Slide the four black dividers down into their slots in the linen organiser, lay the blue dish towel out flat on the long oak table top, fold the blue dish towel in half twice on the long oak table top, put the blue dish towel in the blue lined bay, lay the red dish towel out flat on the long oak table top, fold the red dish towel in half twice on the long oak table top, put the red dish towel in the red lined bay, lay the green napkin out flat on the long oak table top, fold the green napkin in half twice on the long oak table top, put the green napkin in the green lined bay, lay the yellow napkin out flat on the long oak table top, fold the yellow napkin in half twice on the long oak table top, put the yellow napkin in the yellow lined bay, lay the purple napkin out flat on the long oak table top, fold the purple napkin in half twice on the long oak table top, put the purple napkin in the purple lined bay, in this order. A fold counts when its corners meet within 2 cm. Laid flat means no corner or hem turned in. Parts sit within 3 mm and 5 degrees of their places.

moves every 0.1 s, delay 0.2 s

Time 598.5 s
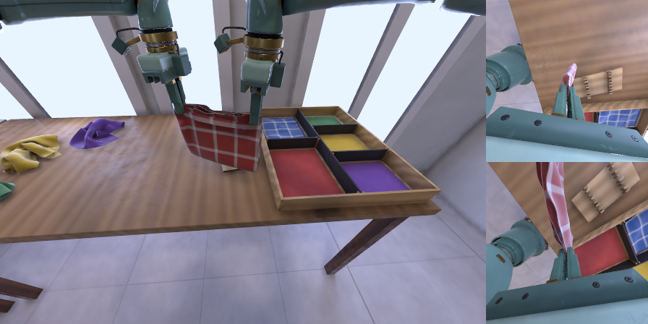C542 R509547337495600501526501597004e561492284 L463547349505600499526500597004e423498286 E500542

B519472493
B519473493
B520472493
B519472494
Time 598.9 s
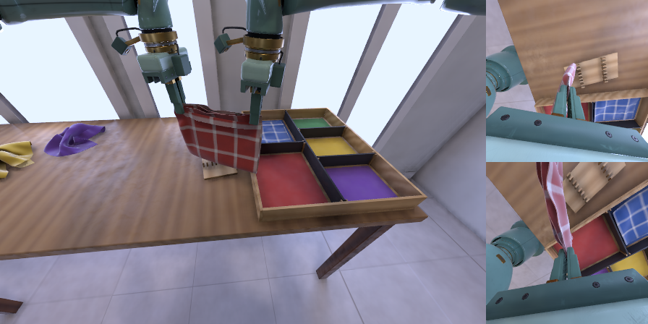C542 R509548337495600501526501597004e561492284 L463547349505600498526500597004e423498286 E500542

B519473494
B519474493
B518474493
B517475494
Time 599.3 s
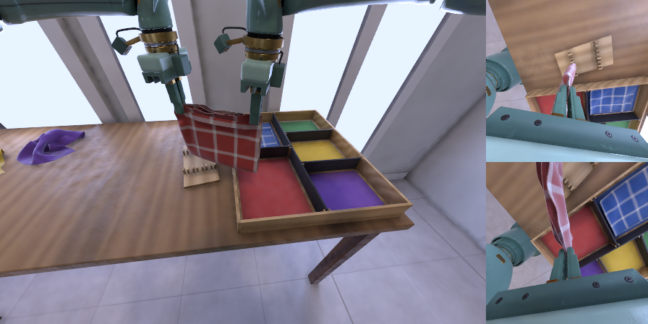C542 R509547337495600501526501597004e561492284 L463547349505600499526500597004e423498286 E500542

B517476494
B517476494
B516477494
B515478495
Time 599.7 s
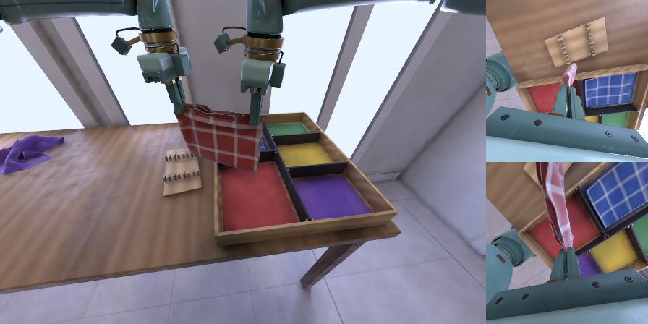C542 R509547337495600501526501597004e562492284 L463547349505600499526500597004e424498286 E500542

B515479495
B514480495
B513481495
B512483496
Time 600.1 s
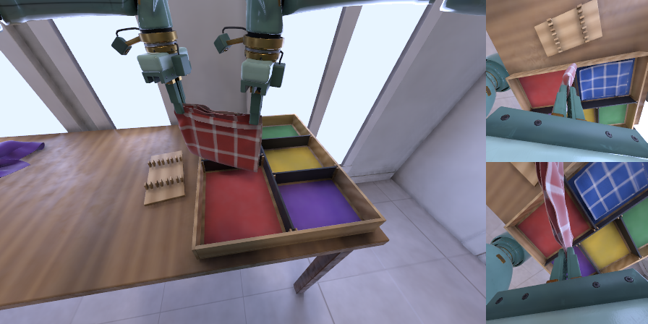C542 R509547337495600501526501597004e562492284 L463547349505600499526500597004e424498286 E500542

B511484496
B510485496
B510487497
B509488497
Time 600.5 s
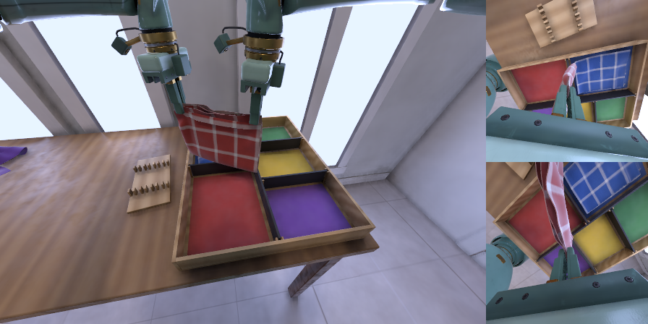C542 R509547337495600501526501597004e562492284 L463547349505600498526500597004e424498286 E500542

B507490497
B506491498
B505492498
B504494499
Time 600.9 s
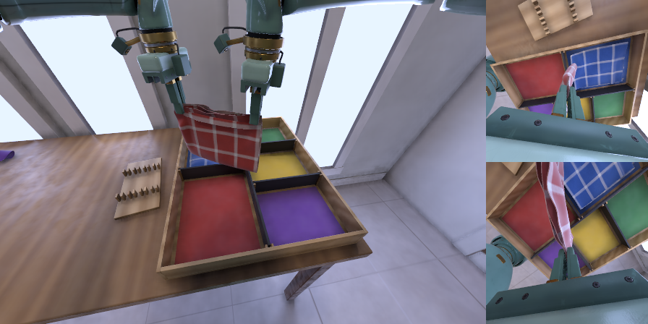C542 R509548337495600501526501597004e562492285 L462547349505600498526500597004e424498287 E500542

B503496499
B502498499
hold
hold
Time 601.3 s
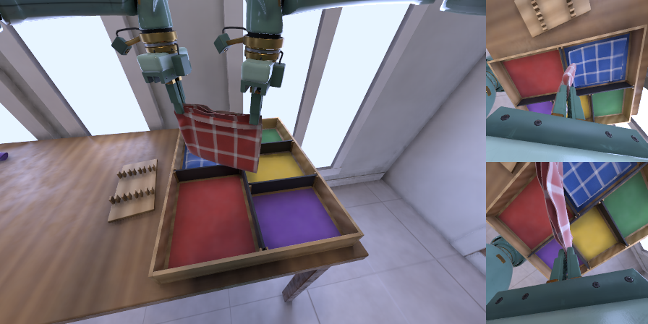C542 R509548337495600501526501597004e563492285 L463547349505600498526500597004e425498287 E500542

hold
hold
hold
hold
R498499496500502500500 L500499498500502500500
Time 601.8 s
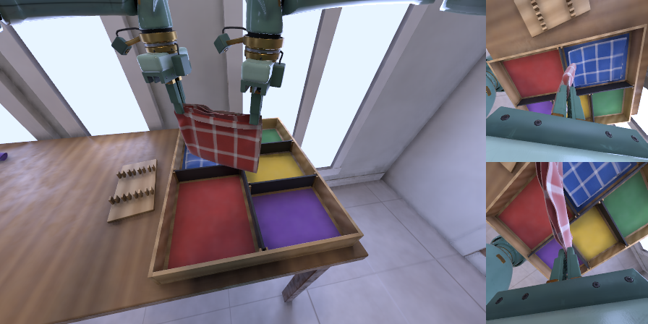C542 R509547337495600501526501597004e563492285 L463547349505600498526500597004e425498287 E500542

R496499493500504500500 L499499498500504500500
R493498489500506500500 L498499497500507500500
R490498485500509500500 L498499497500509500500
R488499482500510500500 L497499496500510500500
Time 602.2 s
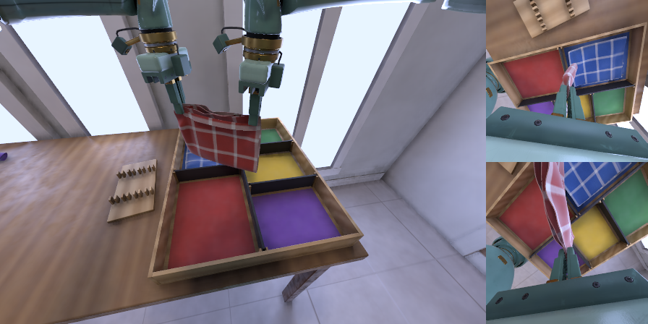C542 R508547335495600501529501596004e563492284 L462547349505600498529500596004e425498287 E500542

R488500480500511500500 L497500496500511500500
R488499480500511500500 L497500496500511500500
R488499481500511500500 L497499496500511500500
R488499481500511500500 L496499496500511501500
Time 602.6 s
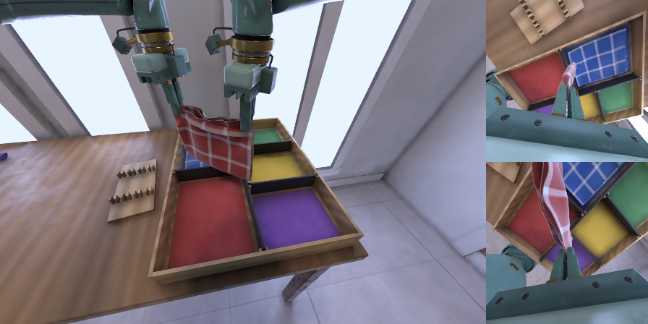C542 R503547328496600502542500591004e563489282 L461547348505600498542500591004e423498286 E500542

R488499480499511500500 L497500496500511501500
R488500480499511500500 L497500496500511500500
R487500480500511500500 L497499496500511500500
R487499480500511500500 L497499496500511500500
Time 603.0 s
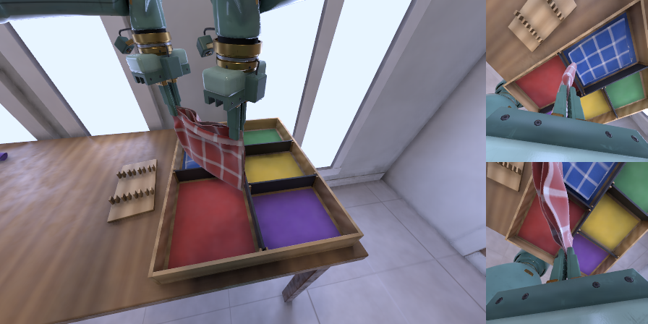C542 R498547320496600502557501582004e561487280 L460547347504600497557500582004e421498286 E500542

R487498481500511500500 L498499495500511500500
R487499482500511500500 L498500495500511500500
R487500482500511500500 L498500494500511500500
R487500483500511500500 L499500493500511500500
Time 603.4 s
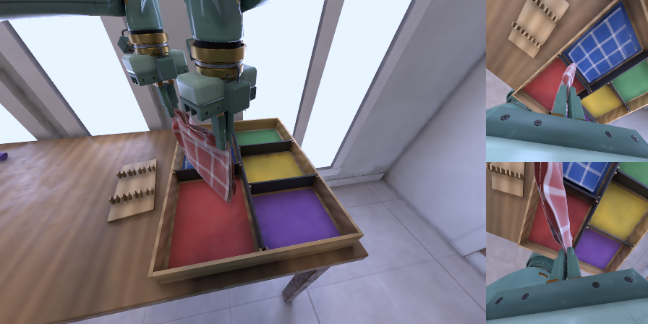C542 R492547312496600503570500571004e558484277 L458547345504600496570500572004e420497285 E500542

R487500483500511501500e494500499 L500500491500512500500
R486501483500511501500e493501500 L500500491500511500500
R486501483500511500500e489499497 L500500491500511500500
R485501483500511500500e487498495 L500500491500511500500
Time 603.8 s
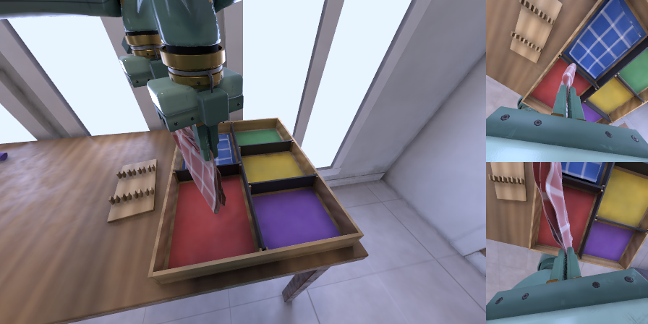C542 R486547304497600504581500559004e555483276 L458547342503600496581500559004e417497284 E500542

R484501482500511500500e488501498 L501500491500511500500
R484501483500511500500e489503501 L501501491499511500500
R485501483500511500500e488503500 L501501491499511500500
R484501484500511500500e488504500 L501501491500511500500
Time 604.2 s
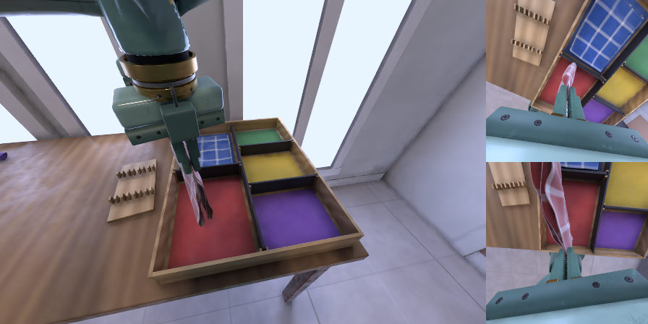C542 R480548297498600504590500544004e550482274 L458547339502600496589500545004e415496282 E500542

R484501484500511500500e487505502 L502500491500512500500
R485501484500510500500e487504500 L502499491500511500500
R487501485500509501500e489504500 L501500491500510500500
R490500488500507501500e492505501 L500500494500508500500
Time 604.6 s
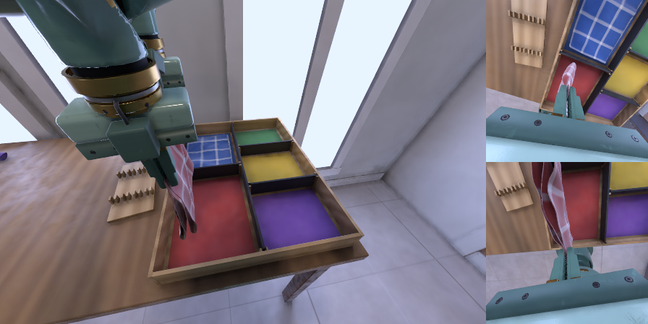C542 R473549290499600505596500529004e544484275 L458548335501600495596500529004e413496281 E500542

R494500493500505500500e495504502 L500499497500505500500
R497500496500503500500
hold
hold
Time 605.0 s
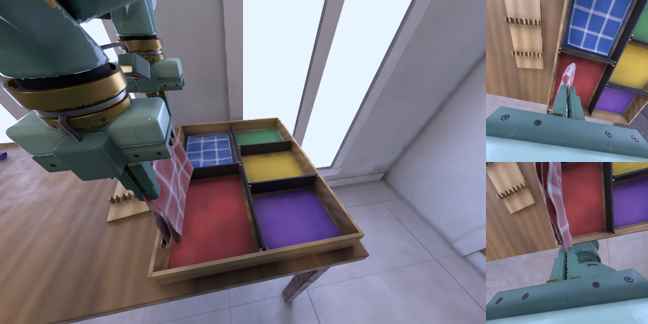C542 R468549285499600505598500518004e540486275 L459548333501600495598500517004e412495280 E500542

hold
hold
hold
hold
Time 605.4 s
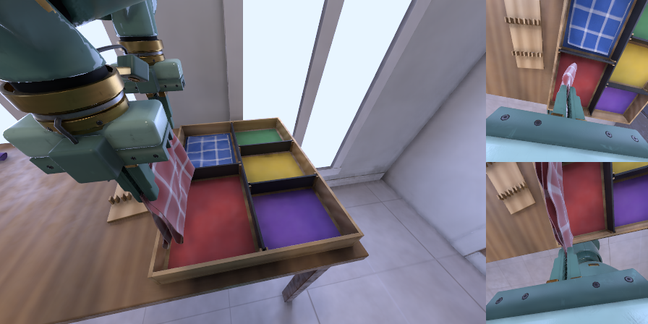C542 R468549285499600505598501517004e540486275 L459548333501600495599500517004e412495280 E500542

hold
hold
hold
R501501499499500501500 L501501499500501501500
R501503499499500503500 L501504500500501503500
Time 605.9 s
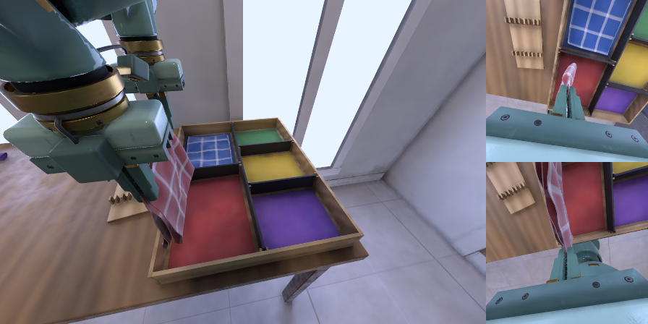C542 R468549285499600505598501518004e540486275 L459548333501600495598500517004e412495280 E500542

R501507499499500507500 L501508500499500507500
R502510499498500510500 L502510500498500510500
R503512500498500511500 L503512500498501511500
R502513501498500511500 L503513500499501511500
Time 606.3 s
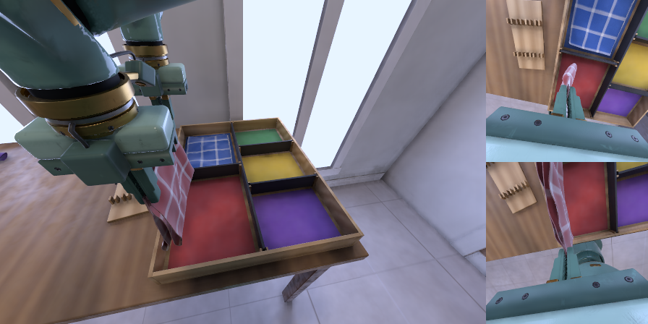C542 R468551285493600504598506518004e543487277 L459550333496600494598505517004e414495281 E500542

R501513500498499511500 L501513500499501511500
R502513499498499511500 L502512501498501511500
R503513499498500510500 L502514501498501511500
R503515500498500509500 L503516500499501510500
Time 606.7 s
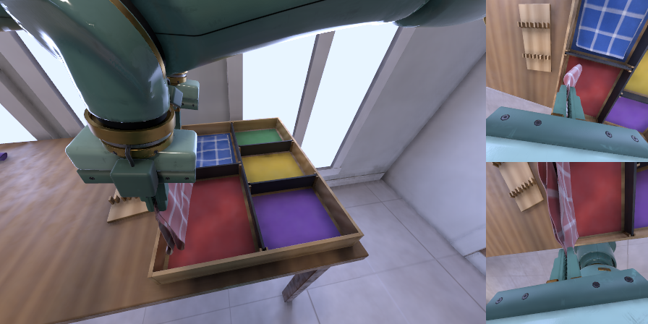C542 R469557285477597501596522518004e553492284 L460556333479597491596522516004e423495284 E500542

R503517500498499508500 L502517500499500508500
R503519499499499507500 L502518500499500507500
R504519499499500506500 L503518501499501506500
R506517499499500505500 L505517501499501505500
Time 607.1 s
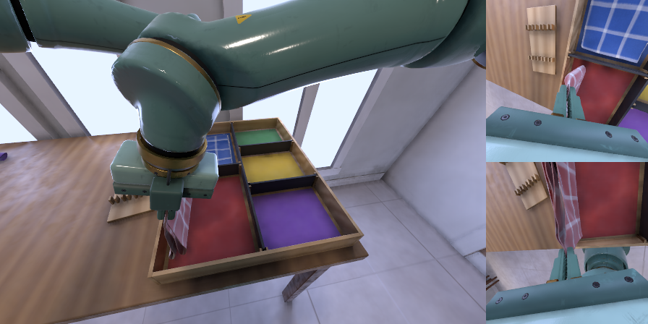C542 R470564286464593498592536518004e561498289 L461563333465593489592536514004e431497288 E500542

R509515500499500503500 L508515502
R511512501 L511512502
R509509500 L510508502
R506505499 L506505501
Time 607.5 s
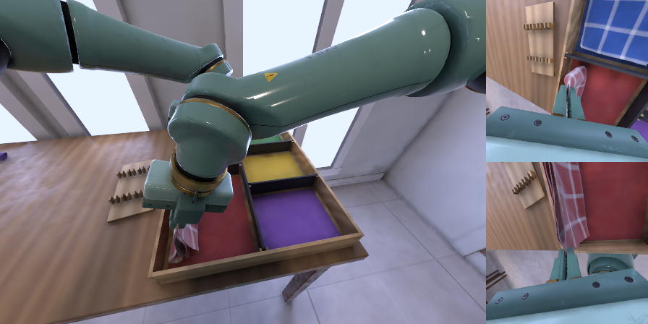C542 R472571286457590497589542518004e566503292 L463571334459590487590542513004e437501291 E500542

R503502499 L503502500
hold
hold
hold
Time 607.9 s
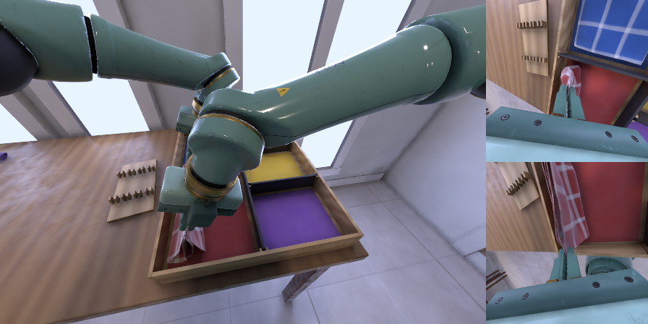C542 R475574286457590497589543517004e568505292 L466574334459590488590542513004e440503292 E500542

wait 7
R499496498 L498496499501500500500
R498492498500500498500 L497492499501500499500
R495486497501500496500 L494485499501500497500
R492481497501500495500 L491480499501500495500
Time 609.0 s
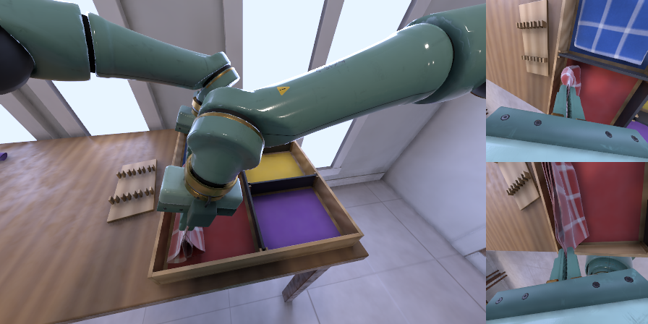C542 R475574286458590497589542517004e568504292 L466573334459591488590542513004e439503292 E500542

R491478497501500495500 L491478498501500495500
R492477497500500496500 L492477498501500496500
R494475498500500497500 L494476498501500497500
R495474498500500497500 L495475498500500498500
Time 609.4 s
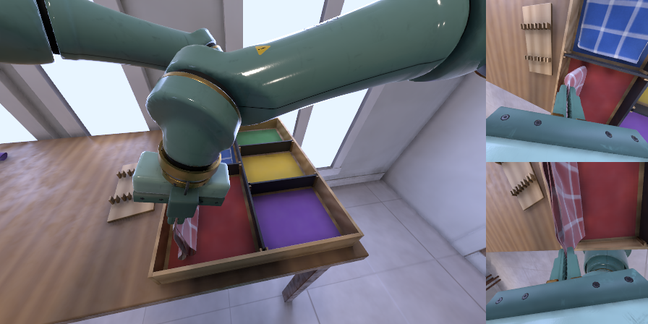C542 R472566286464593499592536518004e563499290 L463565334466593489592535514004e433499289 E500542

R495474498 L495475499500500498500
R494475498500500499500 L494477499
R490480498500500499500 L491480498500500499500
R486484497500499499500 L487483497e487496494
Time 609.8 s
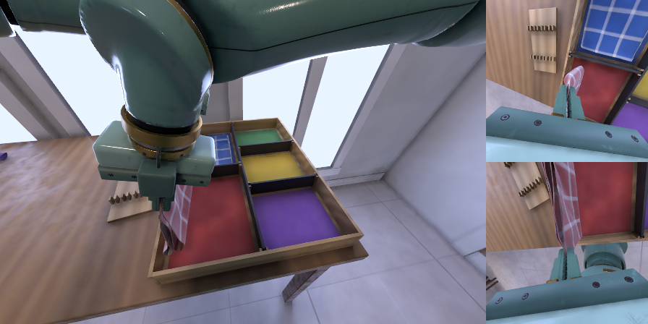C542 R470555285467594499593533518004e560494286 L461555333469595490594532514004e430494285 E500542

R482490496 L481488496
R478494495 L477493495
R476496494 L476495495
R475497493 L476496495e479500493
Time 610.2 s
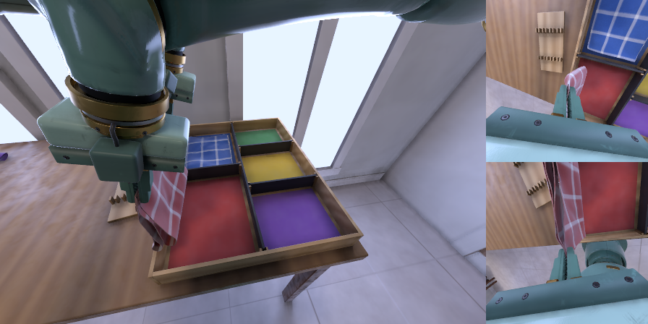C542 R463549285469595499593531518004e554492284 L454549332470595490594531515004e426492283 E500542

R476499494 L476499495500500501500e478504495
R477503494500500502500 L476502495500500502500e481504495
R478506494499500503500 L477506496500500503500
R480508495499500503500 L480508497
